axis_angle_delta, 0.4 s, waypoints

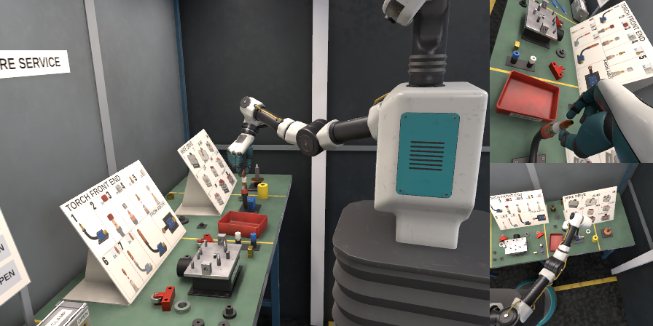R 552 -430 184, 0 0 -100, 31 95 0, 9, tips 15 30 124, 16 64 125, 7 43 74, -10 40 66, -21 39 59. Base. Camera 40 829 600, 36 -89 -27, -93 -36 -4

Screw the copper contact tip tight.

position: -0.1 -0.1 0.0; rotation: -0.06 0.06 1.00 1.8; gripper: 1.0; thumb: 0.0 0.0 0.0; index: 0.0 0.0 0.0; middle: 0.0 0.0 0.0; ring: 0.0 0.0 0.0; little: 0.0 0.0 0.0
base: 0.0 0.0 0.0
